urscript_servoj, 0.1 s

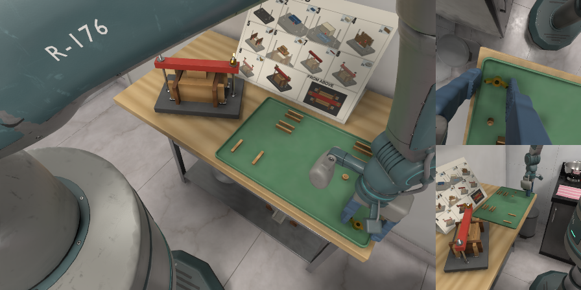R joints 52 63 96 0 21 -40, 367 -437 821, 0 0 -100, 22 98 0, 51. Torso joints 334. Camera 47 -293 1412, 53 29 -80, 43 -90 -5
servoj([0.9150, 1.1014, 1.6792, 0.0086, 0.3608, -0.6993])
rq_move(111)
set_torso([0.334])

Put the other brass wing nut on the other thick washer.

servoj([0.9147, 1.1010, 1.6786, 0.0078, 0.3627, -0.6983])
rq_move(139)
